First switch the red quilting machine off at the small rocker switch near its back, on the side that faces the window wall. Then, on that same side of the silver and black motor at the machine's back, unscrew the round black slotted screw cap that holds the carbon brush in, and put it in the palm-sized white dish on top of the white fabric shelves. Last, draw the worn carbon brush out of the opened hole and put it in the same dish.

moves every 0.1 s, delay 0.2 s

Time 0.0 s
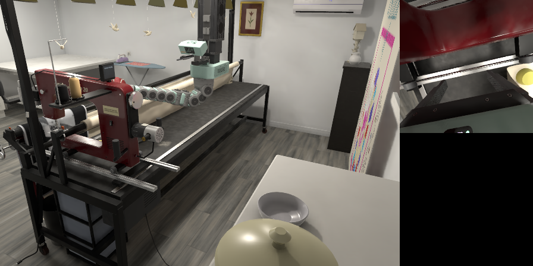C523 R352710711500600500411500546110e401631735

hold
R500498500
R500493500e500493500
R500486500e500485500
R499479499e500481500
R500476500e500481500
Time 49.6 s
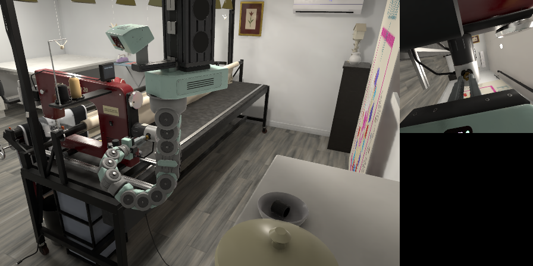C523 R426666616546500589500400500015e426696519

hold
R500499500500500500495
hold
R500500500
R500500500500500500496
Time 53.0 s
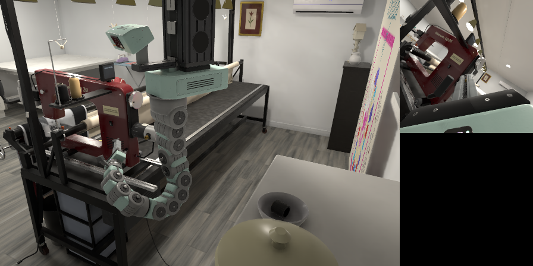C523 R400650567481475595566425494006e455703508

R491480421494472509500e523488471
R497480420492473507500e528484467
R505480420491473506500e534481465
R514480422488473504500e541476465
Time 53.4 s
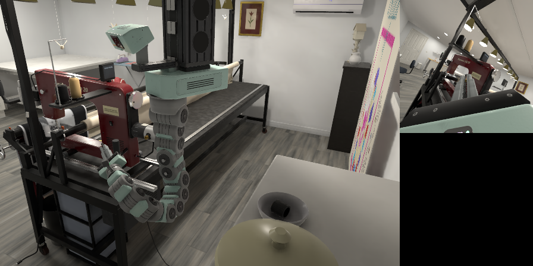C523 R395641534447477581573438530006e465699497

R522479424486473502500e548471467
R529479427484473500500e555466471
R536479430483473499500e562461478
R544479434481472497500e569456487
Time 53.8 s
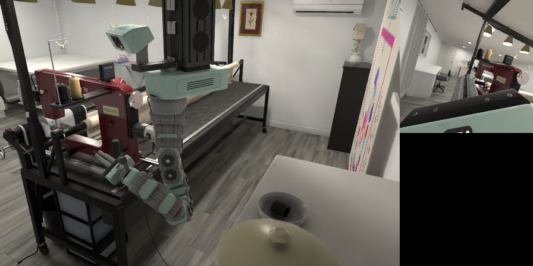C523 R403632501419488558556451567006e482688482

R549478437480472494500e572452495
R553478440480472492500e572447503
R556477441481472490500e569446511
R558477443484472489500
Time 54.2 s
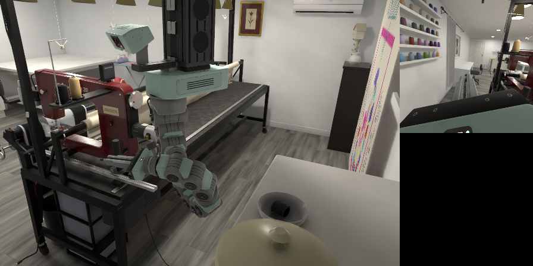C523 R423623474403507522519473594006e511669476

R559477443486473488500
R559477443488474487500
R560475443491473487500
R561474443493473488500
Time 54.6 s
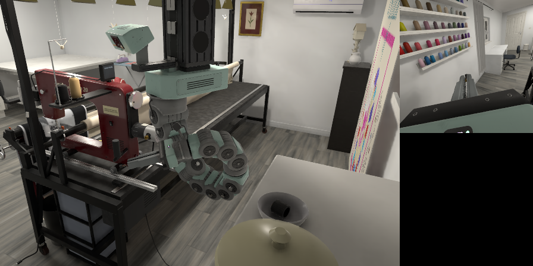C523 R448614450406525479477497597006e538646482

R562473443494472488500
R562473444494471488500e510448525
R563472445495471488500e500453522
R564472446495470490500e492461509
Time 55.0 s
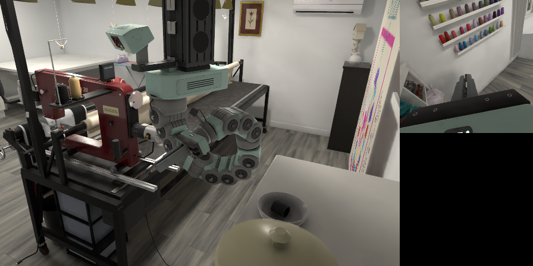C523 R475604426427538443443514581006e550624489

R565470447495468490500e488468493
R566470447495466491500e484476483
R565470449494466493500e478481476
R562472453494465495500e471487470
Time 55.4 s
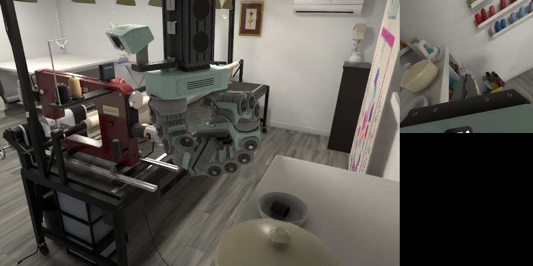C523 R503592404465543417418529549006e548607492

R558475458494464496500e463493465
R548481467495466498500e458497461
R537487475496467501500e451501456
R529492481497468504500e443503452
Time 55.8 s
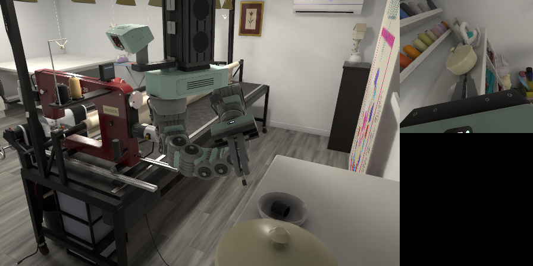C523 R529582385511537408407537504006e538602479

R519496488498471507500e438500456
R511501495500474510500e433496462
R507501499499475512500e427491463
R503504503500475516500e421483463
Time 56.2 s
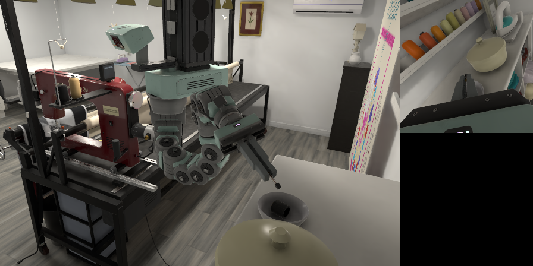C523 R541580378545537419411530464006e517602460

R499508508501475520500e420471467
R495510509501478519500e432468477
R493509509501484516500e451469487
R495505506500490510500e471480495
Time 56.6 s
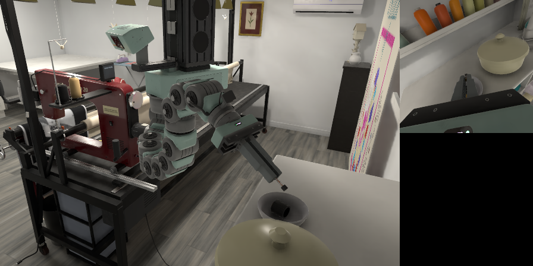C523 R543582380558552437423508437006e488594446

Re486492496
hold
hold
R499500500500499500500
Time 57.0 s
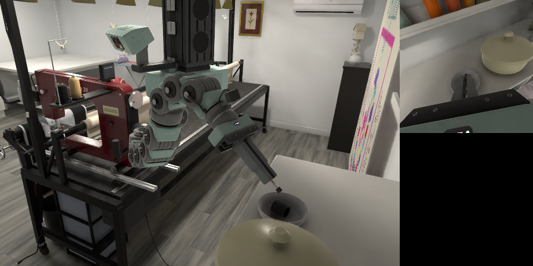C523 R541584381558559443430499428006e475585443

R499500500
hold
hold
R501507495502500502500
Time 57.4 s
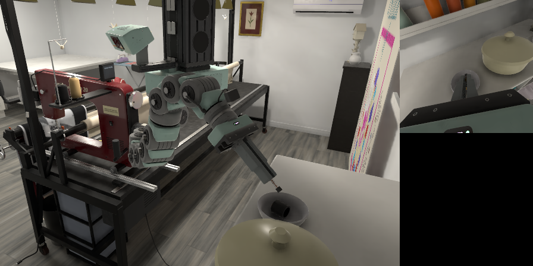C523 R541584382559559444431500427006e475585442

R502515490504500504500e497491496
R503521486506500505500
R504525485506501505500
R504525489504501504500
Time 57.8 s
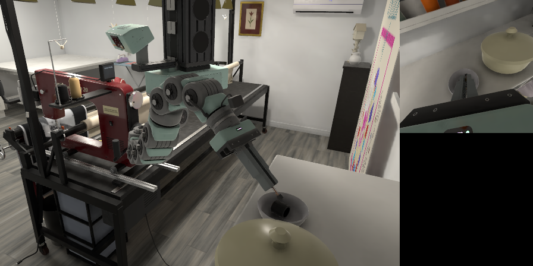C523 R542589378556564448431500427006e474582441

R503520495501500502500
R501515498
R500510499
hold
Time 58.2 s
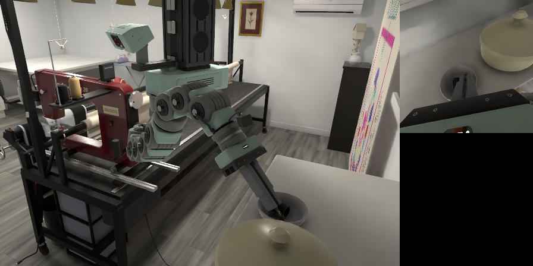C523 R543597375553568450431500427006e476584440

hold
hold
R500500499500500500507
hold
R500501500
